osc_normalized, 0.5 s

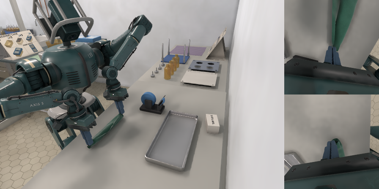R 387 -198 924, 20 4 -98, -96 -17 -20, 2. L 335 41 922, 20 4 -98, -96 -17 -20, 2. Base. Camera 933 -485 1440, -57 67 -48, 77 63 -5

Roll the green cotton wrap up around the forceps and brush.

[-0.061, -0.022, 0.012, 0.017, -0.057, 0.000, 0.94, -0.066, -0.006, 0.011, 0.000, -0.059, 0.001, 0.93, 0.000, 0.000, 0.000]
